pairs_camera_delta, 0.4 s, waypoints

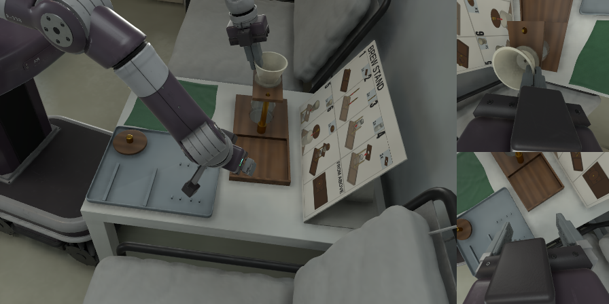R 5 19 907, 22 16 96, 89 38 -26, 92. L 75 -236 1088, 27 71 65, -93 2 36, 7. Base. Camera 844, 6 -67 -74

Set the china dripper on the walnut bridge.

R: position x=+0 y=+0 z=+0 | L: position x=-1 y=+1 z=+2 rotation rx=+0.4 ry=-0.3 rz=+0.2 grip=+17 | base forward=+0 left=+0 turn_left=+0.0
